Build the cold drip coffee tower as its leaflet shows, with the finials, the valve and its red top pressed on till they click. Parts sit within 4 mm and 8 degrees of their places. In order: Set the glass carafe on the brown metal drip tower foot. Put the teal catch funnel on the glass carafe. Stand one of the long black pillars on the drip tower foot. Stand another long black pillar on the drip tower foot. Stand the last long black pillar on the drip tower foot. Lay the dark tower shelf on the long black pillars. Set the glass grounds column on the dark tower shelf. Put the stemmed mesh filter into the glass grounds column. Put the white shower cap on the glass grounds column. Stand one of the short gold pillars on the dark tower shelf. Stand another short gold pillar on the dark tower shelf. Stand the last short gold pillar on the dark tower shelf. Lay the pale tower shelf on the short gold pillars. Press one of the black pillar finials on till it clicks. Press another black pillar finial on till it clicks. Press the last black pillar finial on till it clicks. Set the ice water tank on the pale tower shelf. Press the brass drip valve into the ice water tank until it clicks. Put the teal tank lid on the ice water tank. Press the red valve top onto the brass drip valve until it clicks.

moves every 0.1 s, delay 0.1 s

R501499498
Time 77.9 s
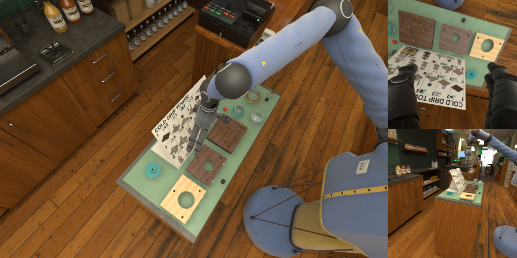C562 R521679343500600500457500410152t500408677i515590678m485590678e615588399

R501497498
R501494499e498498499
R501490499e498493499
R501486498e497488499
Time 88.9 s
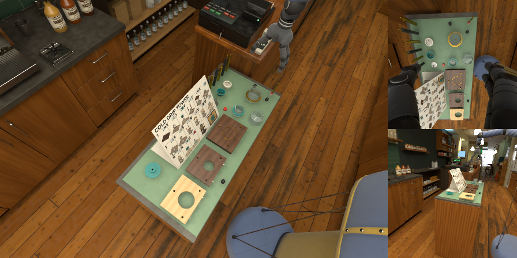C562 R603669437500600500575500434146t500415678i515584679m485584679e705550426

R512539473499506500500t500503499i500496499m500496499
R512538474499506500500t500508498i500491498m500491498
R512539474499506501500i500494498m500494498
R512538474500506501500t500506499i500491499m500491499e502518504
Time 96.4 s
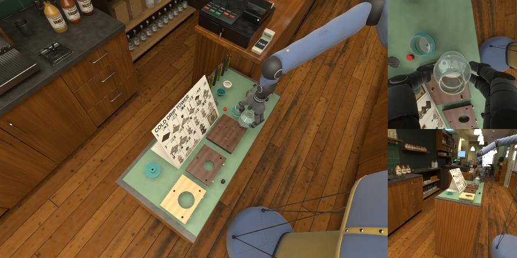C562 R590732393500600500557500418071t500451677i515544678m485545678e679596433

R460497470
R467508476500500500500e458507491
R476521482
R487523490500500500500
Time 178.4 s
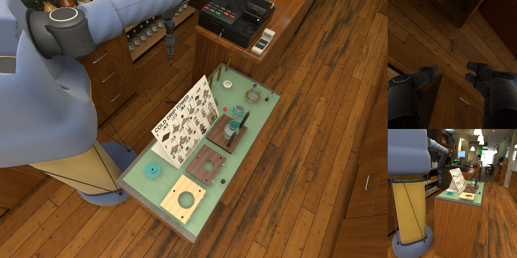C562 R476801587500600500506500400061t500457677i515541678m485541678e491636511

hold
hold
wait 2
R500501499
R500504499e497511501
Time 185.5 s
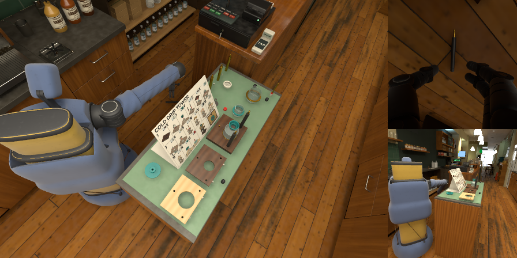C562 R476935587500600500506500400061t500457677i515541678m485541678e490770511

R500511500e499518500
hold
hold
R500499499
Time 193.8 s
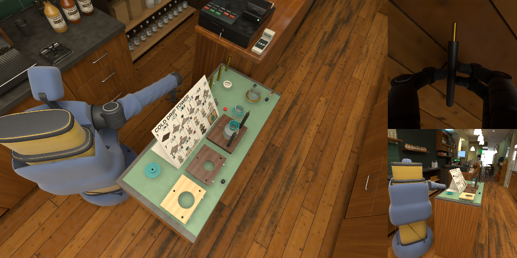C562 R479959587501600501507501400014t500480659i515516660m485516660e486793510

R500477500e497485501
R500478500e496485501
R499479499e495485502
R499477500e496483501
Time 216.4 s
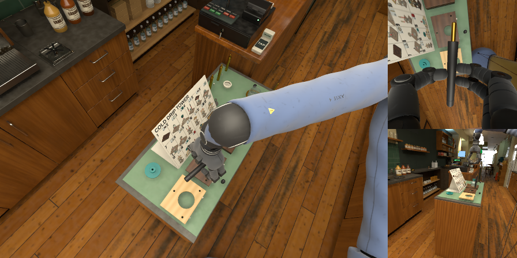C562 R522674306500600500565500424014t500480658i515516660m485517660e626572327

B493453508
B493452508
B493453507
B493453508
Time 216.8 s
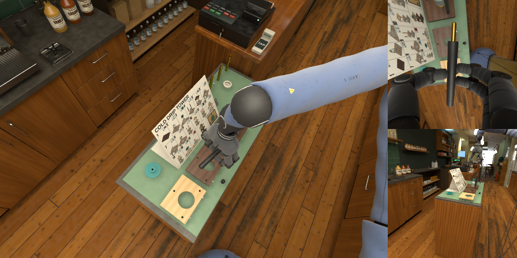C562 R535674318500600500567500426014t500480658i515516660m485517660e638572341

B493451508
B493452508
B493451508
B493452508
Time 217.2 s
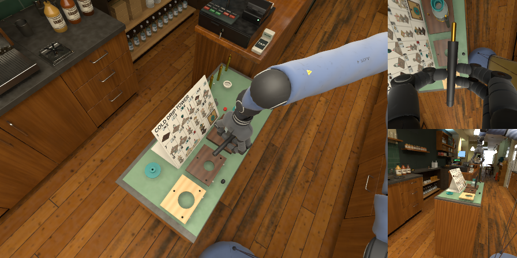C562 R548674331500600500569500428014t500480658i515516660m485517660e650572356

B493452508
B493452508
B494453507
B494454507
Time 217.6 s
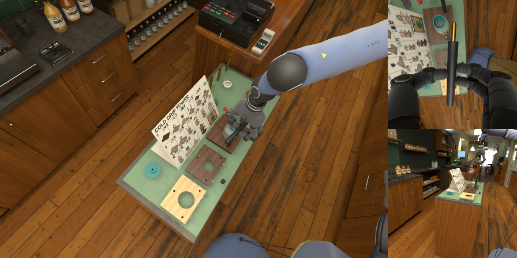C562 R560674344500600500571500429014t500480658i515516660m485517660e662572372

B493454508
B493456508
B494457507
B495459506
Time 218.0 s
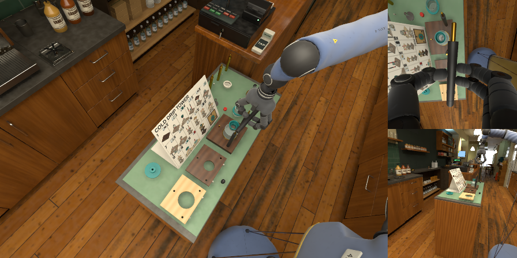C562 R571674356500600500572500431014t500480658i515516660m485517660e672572387

B494459506
B494462506
B495464506
B495465506
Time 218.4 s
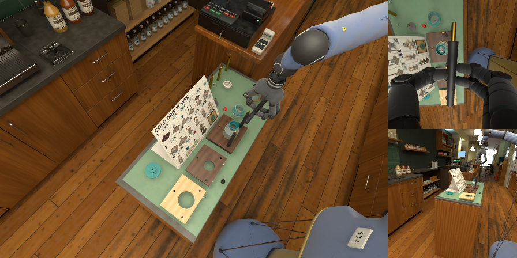C562 R581674368500600500574500432014t500480658i515516660m485517660e682572400

B495467506
B496469505
B496471505
B496474504
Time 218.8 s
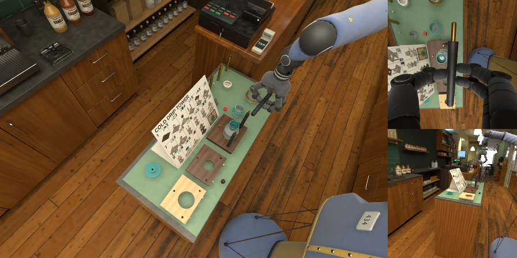C562 R589674377500600500575500434014t500480658i515516660m485517660e689572412

B496476504
B497478504
B497481503
B497483503
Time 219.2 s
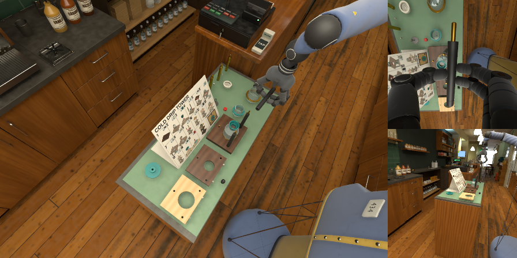C562 R595674385500600500576500435014t500480658i515516660m485517660e694572420

B498485502
B498488502
B499491502
B499493501
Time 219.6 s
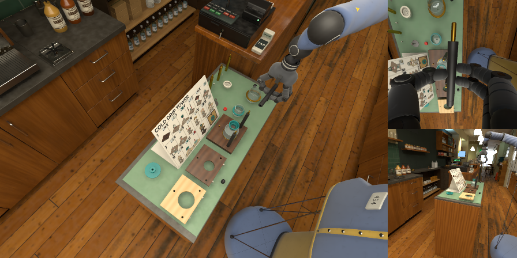C562 R599674389500600500576500435014t500480658i515516660m485517660e697572425

B499496500
hold
hold
hold
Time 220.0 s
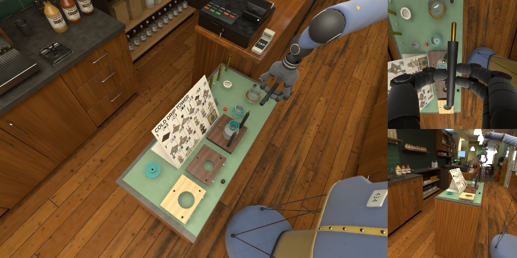C562 R600674390500600500576500435014t500480658i515516660m485517660e698572426

hold
hold
R501496499
R500490498e503495501
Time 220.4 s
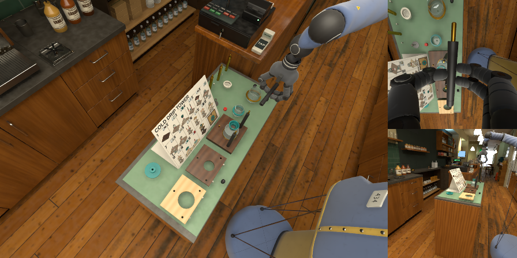C562 R600674390500600500576500435014t500480658i515516660m485517660e699572426

R500483497e502487501
R500478497e502483501
R500474498e504482500
R500476499e504484500
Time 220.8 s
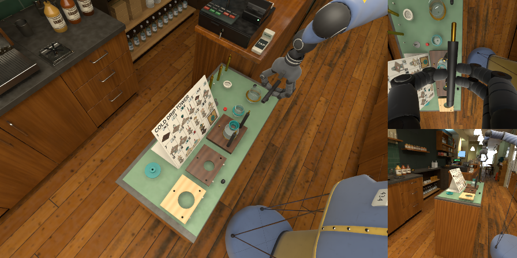C562 R600668390500600500576500435014t500480658i515516660m485517660e699566426

R501481498e503486501
R501482498e502486502
R500478498e503483501
R500478498e503483501
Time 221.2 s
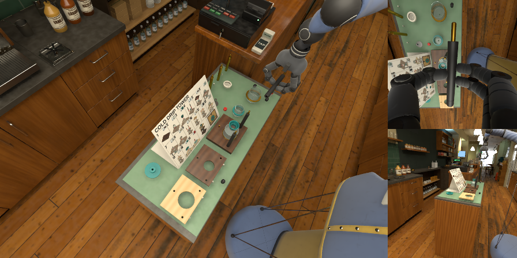C562 R600658390500600500576500435014t500480658i515516660m485517660e699558426

R501478498e503483501
R501478498e503483501
R500478498e503483501
R500481498e502484501
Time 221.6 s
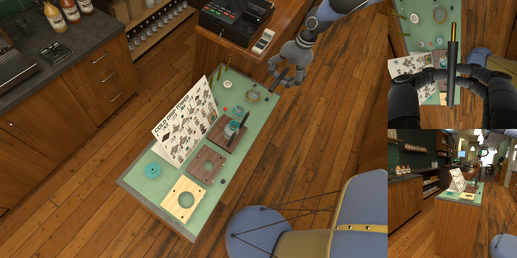C562 R600649390500600500576500435014t500480658i515516660m485517660e699548426

R500486498e502487502
Re502495502
hold
hold
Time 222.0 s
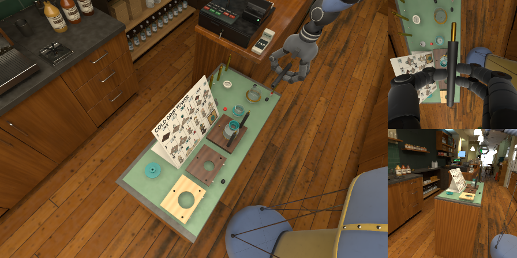C562 R600644390500600500576500435014t500480658i515516660m485517660e698542426

hold
hold
R501501498500503500500t500504498i500496497m500498500e502501500
R501506498500508499500e500497499
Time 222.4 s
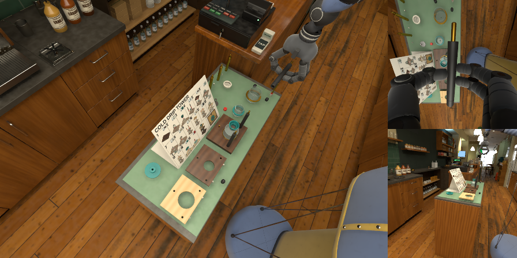C562 R600644390500600500576500435014t500480658i515516660m485517660e699542426

R501511499501512499500e497495498
R501515499501515499500e496500500
R501517499500517498500e495507503
R502518500500517498500e494509503
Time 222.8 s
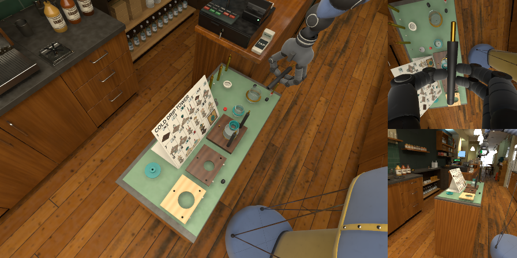C562 R600649390502600501564499423014t500480658i515516659m485517660e696540426

R502518500501517498500e496511505
R501518499501518499500e496512505
R501518499501518499500
R501517499501518498500
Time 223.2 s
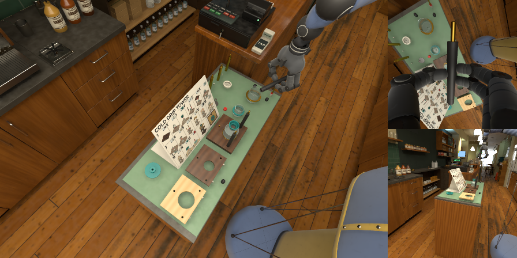C562 R600658391506600500540498409014t500480658i515516659m485517660e692543427

R501518499500518498500
R501519499500518498500
R502518500501517498500i500496499m500496498e495510503
R502518500501517499500e496509502
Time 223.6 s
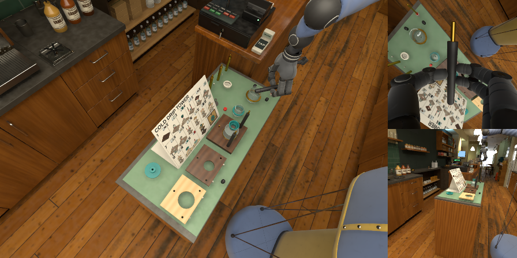C562 R601667392509600498513497401014t500480658i515516659m485517661e688548429

R501517500501518499500
R502517500501518498500
R503516501501518498500
R503514502500517499500
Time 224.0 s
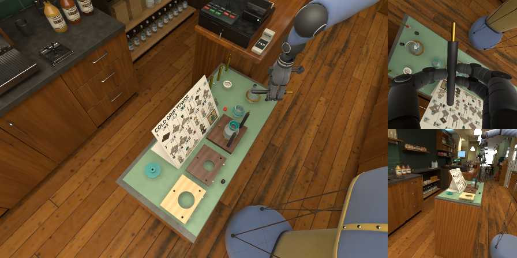C562 R602676392512599497485499401014t500480658i515516660m485517660e685552430

R504511504500517499500
R505509505499518498500e508510503
R504505505497517498500e509508502
R504502504495516498500
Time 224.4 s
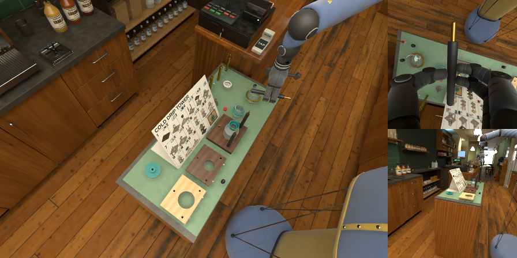C562 R603683395513599493459499409014t500480658i515516660m485517660e687557432

R504501504494516497500
R504502504494517497500
R503502505494517497500
R504500505494516498500
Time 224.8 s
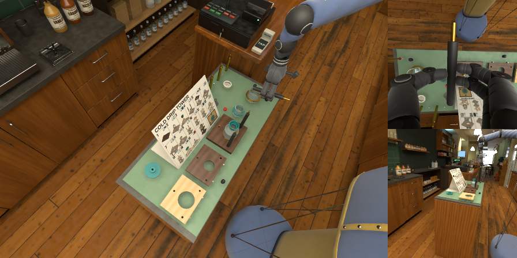C562 R605684397514597481437494423014t500480658i515516660m485517660e692561433

R504499505494517498500
R505500506494517497500
R506499506494516497500
R505499506494517497500
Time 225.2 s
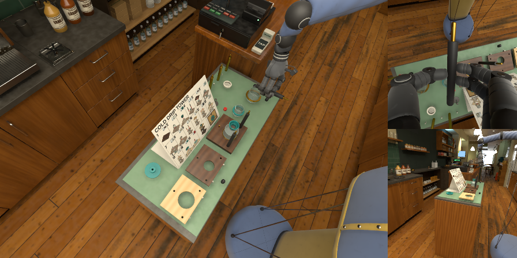C562 R607685400511594468419490443014t500480658i515516660m485517660e699566433

R505499506495517497500
R506499507495516498500
R506498506494516498500
R506499506494517497500
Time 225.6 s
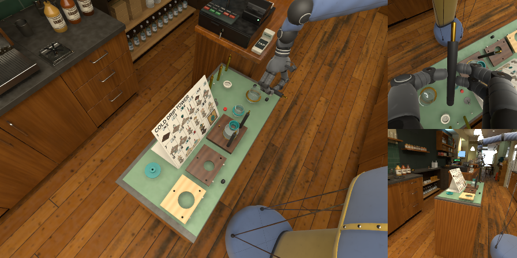C562 R609685403505591458406490466014t500480658i515516660m485517660e708571433

R505499506494517497500
R505500505494517498500
R505500505494517498500
R506501505494516497500
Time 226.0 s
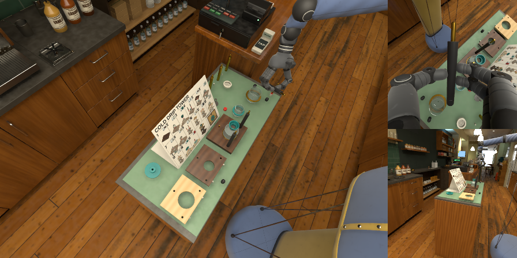C562 R611685406496586449401492493014t500480658i515516660m485517660e718577432

R505501504494517497500
R505502504494517498500
R505502504494517498500
R505502504494517499500
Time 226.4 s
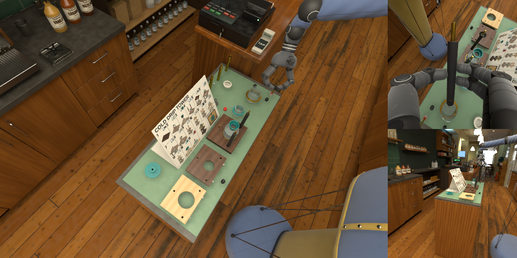C562 R613687409486581443402497519014t500480658i515516660m485517660e727582430

R505504503494516503500
R505505503495515508500
R506506503495515510500
R506506503495515510500
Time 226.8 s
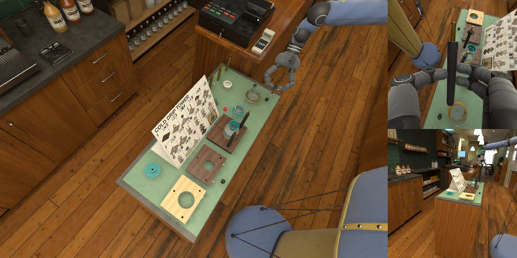C562 R615689411469575442410496543014t500480658i515516660m485517660e741588425

R505507502495515510500
R504508501495515510500
R504509500495515510500
R504510500495516510500e533512478
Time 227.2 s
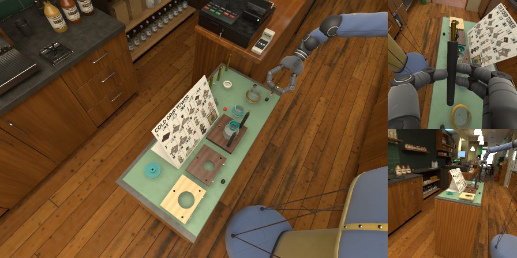C562 R616692413447565446422488562014t500480658i515516660m485517660e758594416

R504509500495516510500
R503510500495516511500
R503511499495515511500
R503511498495515510500
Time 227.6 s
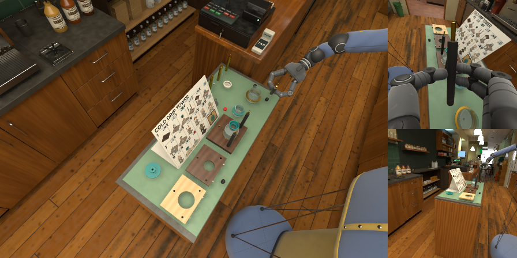C562 R617697414427552456441484579014t500480658i515516660m485517660e771598408

R503511499495516510500e511500492
R503511499495516510500i500497499m500496498e503497498
R503511498495516510500e496497503
R502510498495515510500e489499508
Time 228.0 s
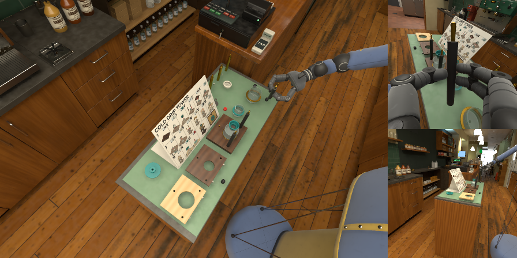C562 R618703415412538471463484592014t500480658i515516660m485517660e775598405

R502510498495515510500
R502511498495516510500
R501510498496515509500
R501509498496513509500
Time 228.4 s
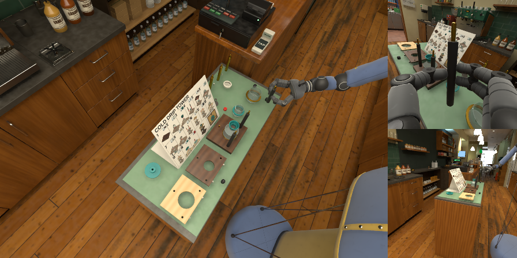C562 R619707415403523489486488598014t500480658i515516660m485516660e768598409

R501509497496513509500
R501509497496513508500
R501509497496513508500
R500510496495514509500
